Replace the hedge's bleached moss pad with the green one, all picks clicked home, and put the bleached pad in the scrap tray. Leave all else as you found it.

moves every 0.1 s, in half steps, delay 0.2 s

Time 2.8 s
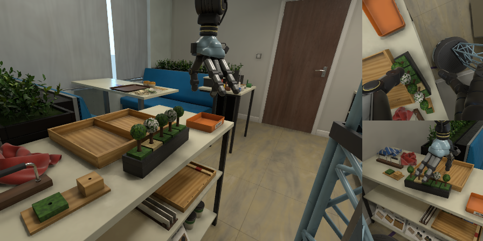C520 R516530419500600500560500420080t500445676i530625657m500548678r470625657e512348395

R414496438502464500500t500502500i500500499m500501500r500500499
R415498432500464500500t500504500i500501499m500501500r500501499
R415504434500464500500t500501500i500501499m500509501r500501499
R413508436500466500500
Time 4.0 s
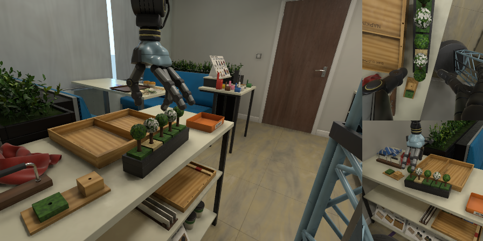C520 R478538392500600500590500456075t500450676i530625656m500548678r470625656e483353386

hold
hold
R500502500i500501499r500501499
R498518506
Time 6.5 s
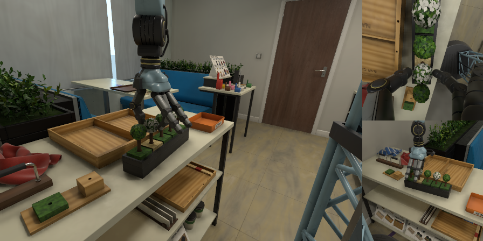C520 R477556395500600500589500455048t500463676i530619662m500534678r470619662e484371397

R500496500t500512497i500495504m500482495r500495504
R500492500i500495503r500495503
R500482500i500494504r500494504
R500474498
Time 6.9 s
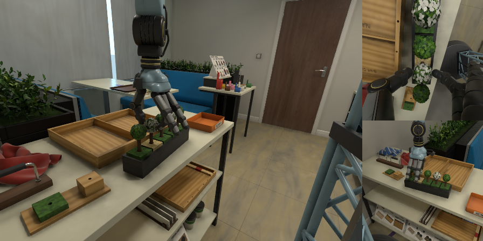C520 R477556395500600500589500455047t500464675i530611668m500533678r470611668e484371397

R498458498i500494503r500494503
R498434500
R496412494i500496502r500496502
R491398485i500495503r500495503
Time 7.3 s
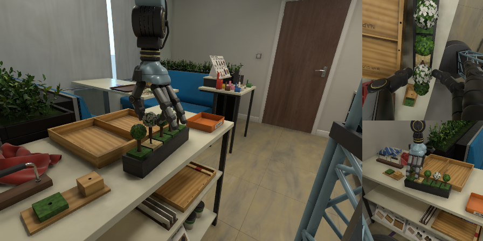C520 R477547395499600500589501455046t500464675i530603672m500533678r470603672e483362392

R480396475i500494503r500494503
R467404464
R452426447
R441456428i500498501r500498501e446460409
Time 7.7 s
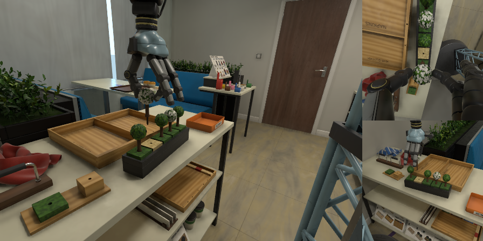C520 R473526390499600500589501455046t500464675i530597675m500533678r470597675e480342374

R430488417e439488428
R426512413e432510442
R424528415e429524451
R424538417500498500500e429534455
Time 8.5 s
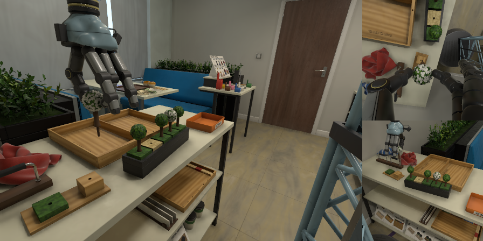C520 R446532357500600500590500456046t500464675i530595676m500533678r470595676e454347350

R487576483
R496556494
R498534500
R502518500
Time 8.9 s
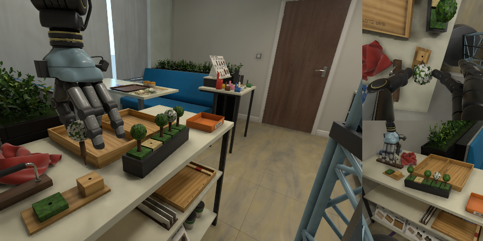C520 R441547352500600500590500456046t500464675i530595676m500533678r470595676e447362357

R502510502
hold
hold
hold
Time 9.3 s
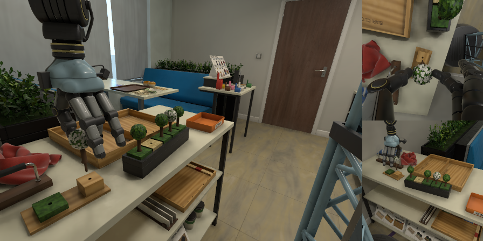C520 R442550352500600500590500456046t500464675i530595676m500533678r470595676e448365361

R502510504
R505520508
R505522508
R502516504
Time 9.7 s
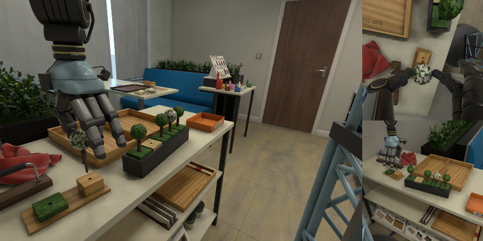C520 R442552353500600500590500456046t500464675i530595676m500533678r470595676e448367363

R502510502
R500506500
hold
hold
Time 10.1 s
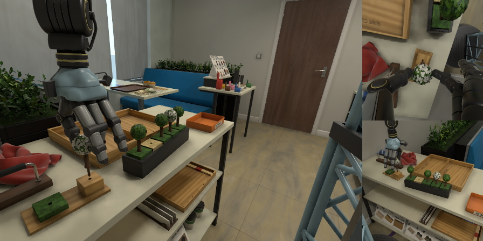C520 R442554353500600500590500456046t500464675i530595676m500533678r470595676e448370365

R502500500
hold
hold
hold
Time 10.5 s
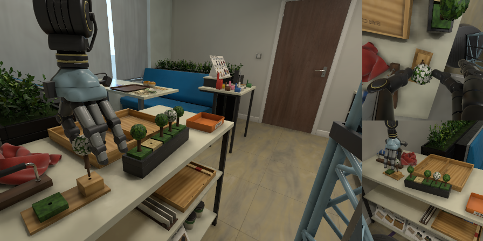C520 R442555353500600500590500456046t500464675i530595676m500533678r470595676e448370365

hold
R500504500
R500508500
R500512498
R500512498
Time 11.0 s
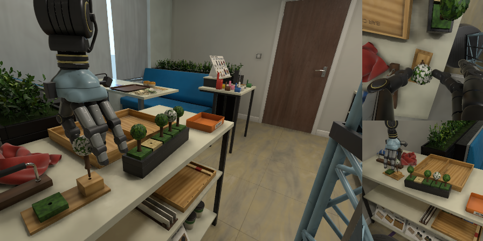C520 R442555353500600500590500456046t500464675i530595676m500533678r470595676e448371365

R500512498
R500510500
R500510500
R500512500
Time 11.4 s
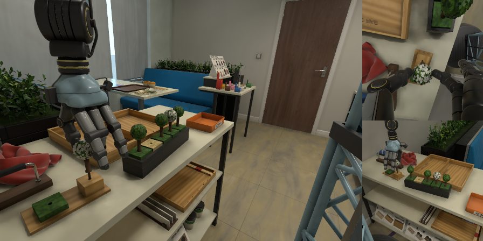C520 R442558353500600500590500456046t500464675i530595676m500533678r470595676e448374367

R500512498
R500512500
R500512500e492512497
R500512500e492512497
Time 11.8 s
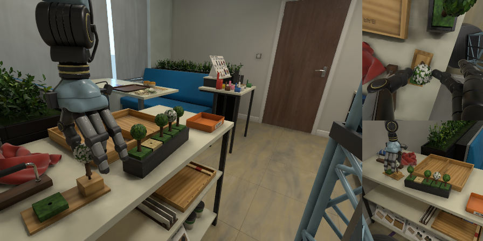C520 R442560353500600500590500456046t500464675i530595676m500533678r470595676e447376368

R500512498e496512502
R500510500e498512504
R500508500e498508502
R500506500e500506504
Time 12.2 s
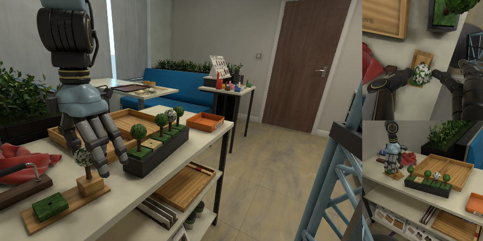C520 R442563353500600500590500456046t500464675i530595676m500533678r470595676e446379368

R500506500e500506504
R500500500
hold
hold
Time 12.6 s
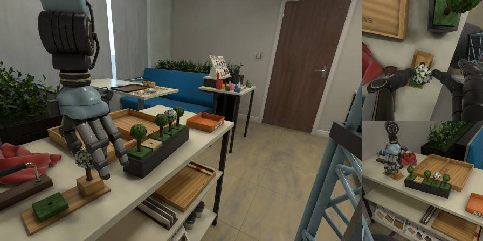C520 R442563353500600500590500456046t500464675i530595676m500533677r470595676e446379368

hold
hold
hold
Rt500511498i500499500m500488497r500499500
Rt500502502m500493501
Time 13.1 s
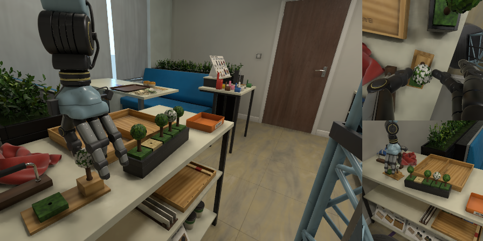C520 R442563353500600500590500456046t500464675i530595677m500533677r470595677e446379368

Rt500480507i500498501m500515506r500498501
Rt500457505i500497501m500537505r500497501
Rt500449499i500497501m500548501r500497501
Rt500463495i500497501m500538496r500497501
Rt500479494m500524494
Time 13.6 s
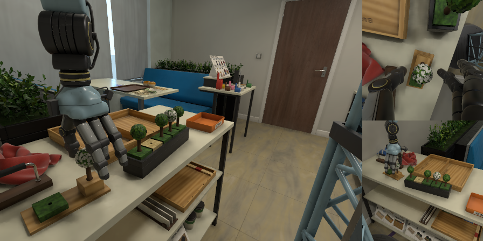C520 R442564353500600500590500456114t500429682i530592678m500567684r470592678e446380368

Rt500492497
Rt500494498
R500496500t500498498i500498500m500500499r500498500
R502478500t500503499i500495500m500495500r500495500
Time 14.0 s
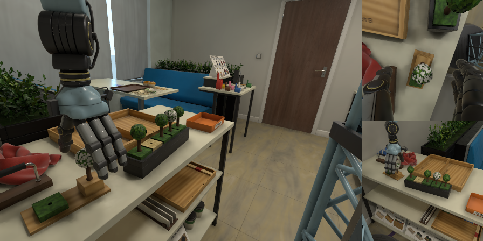C520 R442564353500600500590500456153t500410677i530591678m500590678r470591678e446380368

R506456504t500507499i500492500m500492500r500492500
R520434523t500509500i500490500m500491500r500490500
R537424546t500510500i500490500m500490500r500490500
R554430564t500509500i500490500m500490500r500490500
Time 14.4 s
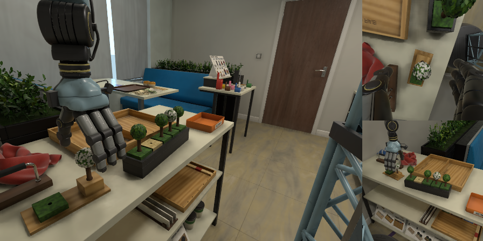C520 R444555355499600500590501456143t500416676i530581678m500581679r470581678e449371367

R565446576500500498500t500507500i500490500m500489500r500490500
R570460581t500506500i500489500m500489500r500489500
R572468585498502498500t500506500i500489500m500489500r500489500
R576476587498502498500t500507500i500489500m500489500r500489500
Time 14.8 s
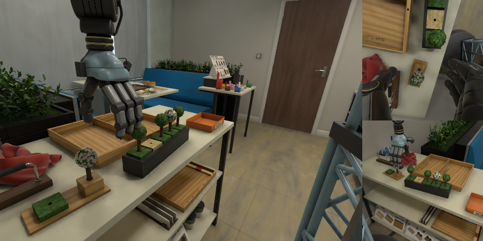C520 R456543370500600500590500456120t500425677i530568678m500568678r470568678e462358373

R580482589t500508500i500489500m500489500r500489500
R574494583500500498500t500509500i500489500m500489500r500489500
R565504574t500509500i500489500m500489500r500489500
R541520549t500510500i500489500m500489500r500489500
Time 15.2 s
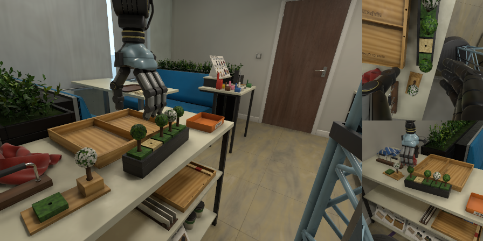C520 R472539388501600499589499455098t500433677i530555678m500555678r470555678e477355382

R520530523t500510499i500495500m500495500r500495500
R504528504t500510499i500495500m500495500r500495500
R498518500t500510500i500496500m500496500r500496500
Rt500510500
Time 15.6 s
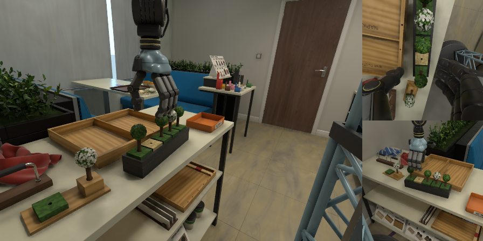C520 R477544395501600499589499455078t500444676i530546678m500546678r470546678e481360389

Rt500501500
Rt500505499i500496499m500496499r500496499
Rt500502500i500499500m500500499r500499500
R500504498t500501500m500500499
R498522498t500505500i500499500m500499500r500499500
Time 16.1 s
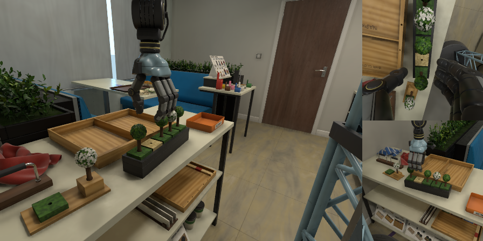C520 R477545395501600499589499455066t500452676i530541678m500541678r470541678e481360389

R498542498t500501500i500501500m500501501r500501500
R500562498t500502500i500500499m500500501r500500499
R504574498t500501500i500501500m500501500r500501500
R504578498
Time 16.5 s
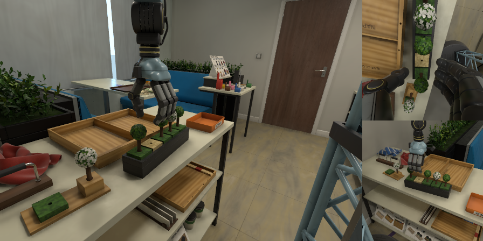C520 R477551394501600499589499455064t500454676i530541678m500542678r470541678e480368393

R502574500e498576530
R500560500e495560520
R498542500e499544514
R498526500e503528510
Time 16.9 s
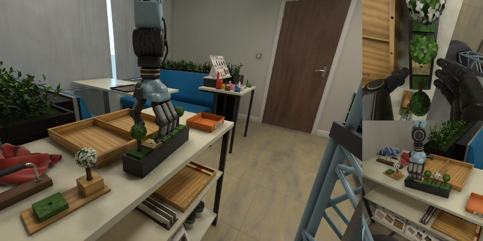C520 R478567394501600499589498455064t500455676i530542678m500542678r470542678e479383399

R500518500
hold
hold
hold
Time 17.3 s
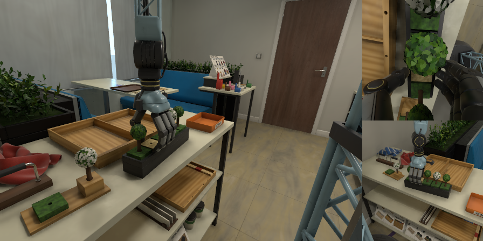C520 R477573394501600499589499455064t500455676i530542678m500542678r470542678e480388401

hold
Rt500504500i500497500m500497500r500497500
Rt500505500i500495500m500495500r500495500
Rt500505500i500495500r500495500
Rt500505500i500495500m500496500r500495500
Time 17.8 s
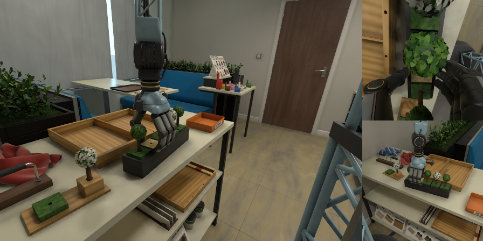C520 R477573394501600499589499455061t500456676i530541678m500541678r470541678e480388401

Rt500502500i500499500m500499500r500499500
R500500500t500505499i500498499m500498499r500498499
Rt500509498i500496499m500496499r500496499
R500498498t500509498i500495499m500495499
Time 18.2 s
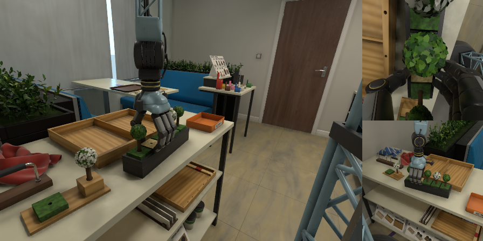C520 R477572394501600500589499455056t500459676i530538678m500538678r470538678e480388401

R498496498
R498492500t500509498i500494499m500494499r500494499
R498482500
R500466498t500509498m500494499r500494499
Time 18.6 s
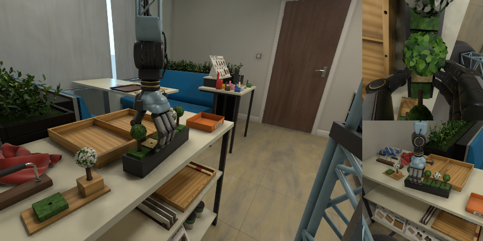C520 R477572394501600500589499455053t500461675i530538678m500537678r470538678e480387401

R500444498
R500422500
R502404500
R504392504
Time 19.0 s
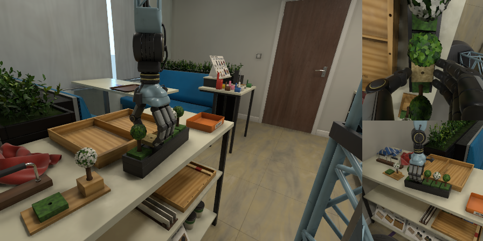C520 R477563394501600500589499455052t500462675i530537678m500537678r470537678e480376397

R507388512500494498500
R511388517500486498500
R518398529498476498500
R529414546498468498500
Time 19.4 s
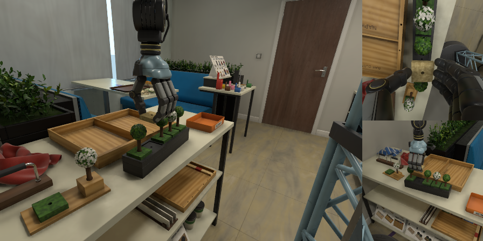C520 R478541396501600500591499458052t500462675i530537678m500537678r470537678e482353385

R541450567498462498500
R550494581498460498500
R556524586500462498500
R554534587500462500500e554538560
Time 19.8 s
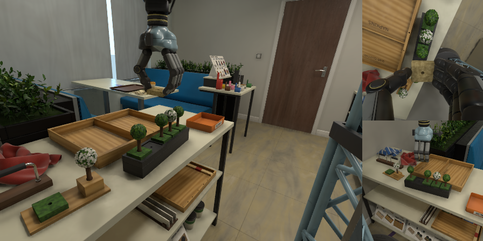C520 R485526406502600500598498480052t500462675i530537678m500537678r470537678e489345383

R550534585500462500500e556540558
R550534585502462500500e554542552
R550534585502462498500e553542548
R554532585502462498500e557542546
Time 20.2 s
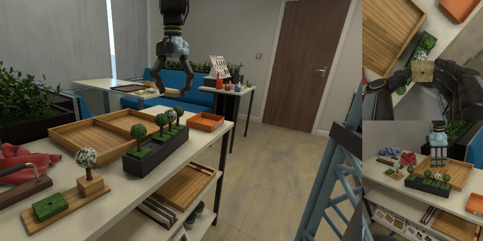C520 R495533424502600499600498508052t500462675i530537678m500537678r470537678e500353395

R556530582500464500500e561542544
R557530578500464500500
R558530580502462500500
R556530582502462500500
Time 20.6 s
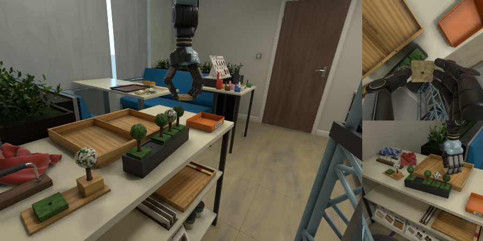C520 R506540442503600500594497535052t500462675i530537678m500537678r470537678e512363404

R554530583502462500500
R554530583502462500500
R554530585502462500500
R554530587502464500500e576558527
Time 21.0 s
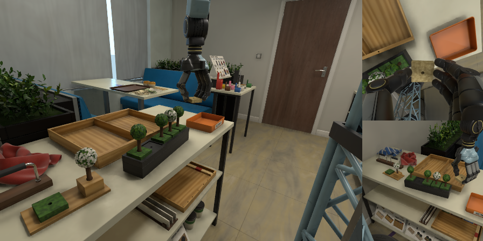C520 R518546460504600501580496560052t500462675i530537678m500537678r470537678e525373412

R556534588502464500500e578566525
R558540588502466500500e572572521
R553548579502474502500e557580520
R542556563502484502500e541582517
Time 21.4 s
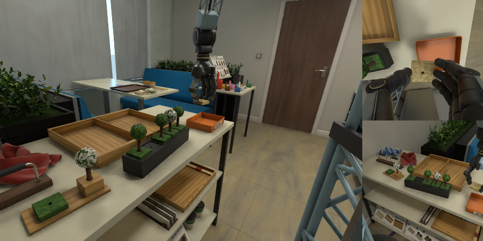C520 R529553478503600502561496579052t500462675i530537678m500537678r470537678e540388417

R527556540504492500500e525570512
R511546519e509550507
R500530504
R498518498502500500500
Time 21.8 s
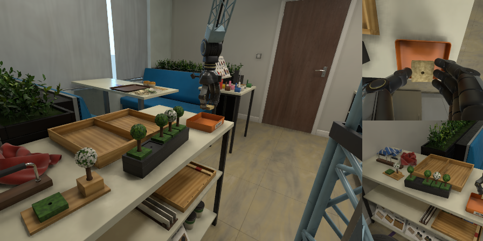C520 R537564490503600503552496585052t500462675i530537678m500537678r470537678e547403420

R498510498
hold
hold
hold
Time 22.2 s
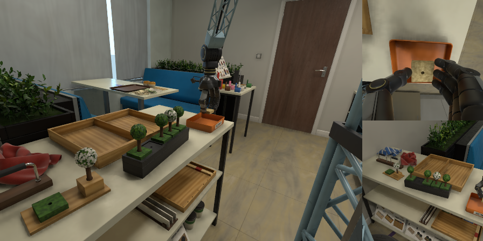C520 R537568490503600504552495585052t500462675i530537678m500537678r470537678e546405421

hold
hold
R500518500500500502500
R500538500
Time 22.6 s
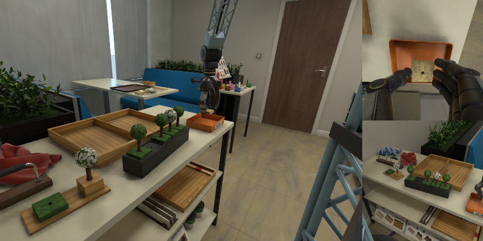C520 R537568490503600504552495585052t500462675i530537678m500537678r470537678e546405420

R500558498498502502500
R500562500
R500556498500500502500
R500540498
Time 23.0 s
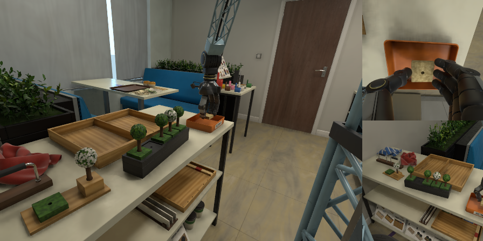C520 R537579490501600503553497585052t500462675i530537678m500537678r470537678e547415421

R502524498
R500514500
hold
hold
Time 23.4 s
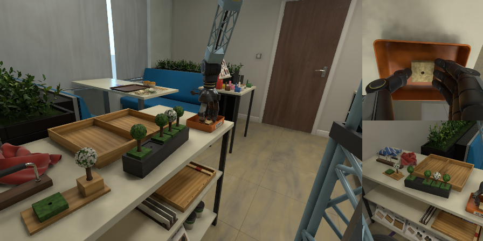C520 R537585490501600503552497585052t500462675i530537678m500537678r470537678e547421421

R500500500
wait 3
Rt500508499m500496500r500496500
Rt500503500i500498500m500498500r500498500
Rt500499500i500501500m500501500r500500499
Rr500501500
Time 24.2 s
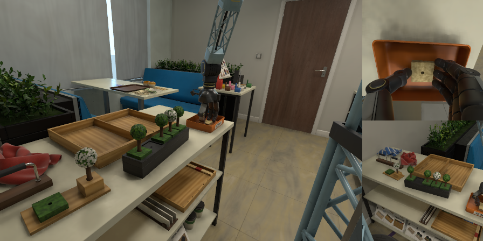C520 R537585490501600504552497585053t500461675i530537678m500537678r470537678e547421421

Ri500501500m500501500
Rt500499500i500501500m500501500r500501500
Rt500498500i500503500m500503500r500503500
Rt500494500i500506500m500506500r500506500
Rt500494500i500506500
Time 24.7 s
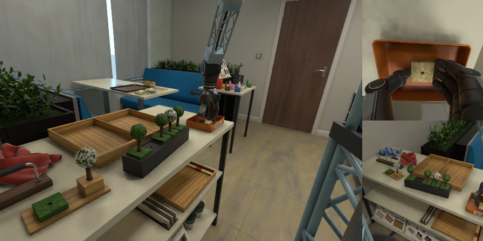C520 R537585490501600503552497585057t500459675i530538678m500539678r470539678e547421421

hold
hold
Rr500501500
R500498500
R500482498
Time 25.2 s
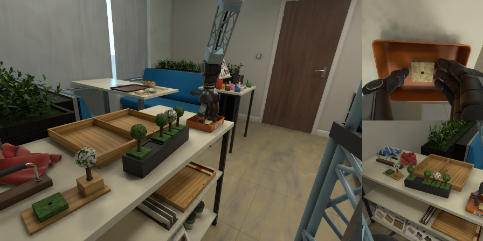C520 R537585490501600503552497585067t500454675i530544678m500544678r470544678e547421421

R498458498
R498428500
R496406500
R489394493
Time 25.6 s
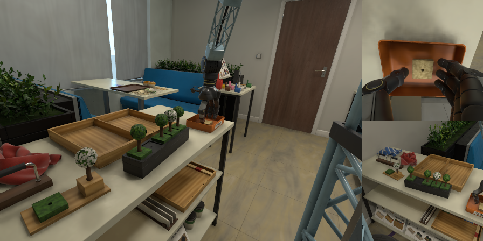C520 R536577490501600504552496585067t500453675i530544678m500544678r470544678e547413421

R481390481
R468396466498496500500e493396480
R457406455498492500500e486400477
R446424442498486500500
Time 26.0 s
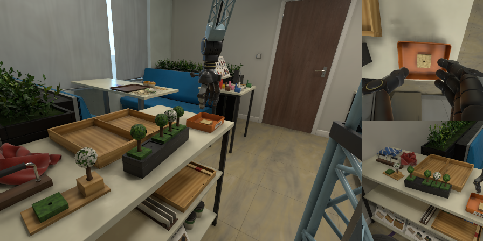C520 R533555486501600504551496586067t500453675i530544678m500544678r470544678e545391418

R435440430498482500500
R426462421496478500500
R424476417496474500500
R424490415498472500500
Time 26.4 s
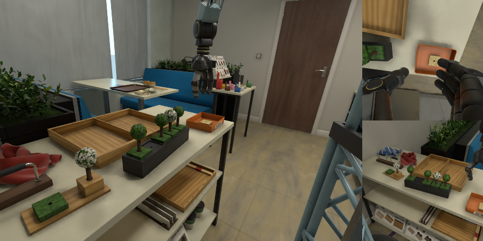C520 R520542472500600504541496591067t500453675i530544678m500544678r470544678e538373413

R422500413498474500500
R422506411498474500500
R422506413498474500500e437484484
R424506415498474498500e435486482
